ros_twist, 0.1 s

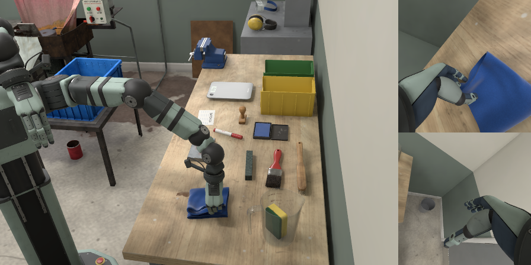R 455 91 492, 0 0 -100, 100 0 0, 81, tips 13 -10 103, 18 89 104, 3 90 105, -11 90 102. L 510 504 44, -33 26 -91, -73 54 42, 21, tips 13 -16 105, 13 -63 105, 5 -37 62, -8 -34 56. Camera 1294 11 980, -71 42 -57, 55 83 -7

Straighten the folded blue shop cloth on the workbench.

right_twist: {linear: {x: 0.000, y: 0.000, z: 0.000}, angular: {x: 0.00, y: 0.00, z: 0.00}}
right_gripper: {position: 0.081}
right_thumb: {thumb_x: 0.000, thumb_y: 0.000, thumb_z: 0.000}
right_index: {index_x: 0.000, index_y: 0.000, index_z: 0.000}
right_middle: {middle_x: 0.000, middle_y: 0.000, middle_z: 0.000}
right_ring: {ring_x: 0.000, ring_y: 0.000, ring_z: 0.000}
left_twist: {linear: {x: 0.000, y: 0.000, z: 0.000}, angular: {x: 0.00, y: 0.00, z: 0.00}}
left_gripper: {position: 0.015}
left_thumb: {thumb_x: 0.001, thumb_y: -0.027, thumb_z: 0.000}
left_index: {index_x: 0.000, index_y: 0.029, index_z: 0.000}
left_middle: {middle_x: 0.000, middle_y: 0.000, middle_z: 0.000}
left_ring: {ring_x: 0.000, ring_y: 0.000, ring_z: 0.000}
